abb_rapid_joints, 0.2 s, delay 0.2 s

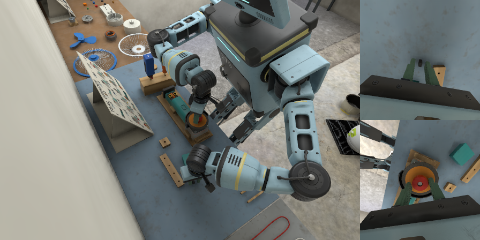R joints 106 -6 -88 101 83 -95 -28, 323 113 126, 0 0 -100, 71 70 0, 44. L joints 94 65 -87 112 -104 79 -48, 439 336 24, 0 1 -100, 99 -11 0, 25. Torso joints 425. Base. Camera 633 588 861, -25 -54 -81, -92 39 3
T_ROB_R: MoveAbsJ [106.5,-5.8,-87.6,101.4,82.8,-95.0,-28.1], vmax, fine, tool0;
T_ROB_R: g_MoveTo 44.3;
T_ROB_L: MoveAbsJ [94.1,64.6,-87.3,111.8,-104.5,78.8,-48.0], vmax, fine, tool0;
T_ROB_L: g_MoveTo 24.9;
Set_torso [424.9];
Set_base [0.0,0.0,0.0];

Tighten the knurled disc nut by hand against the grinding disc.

T_ROB_R: g_MoveTo 35.6;
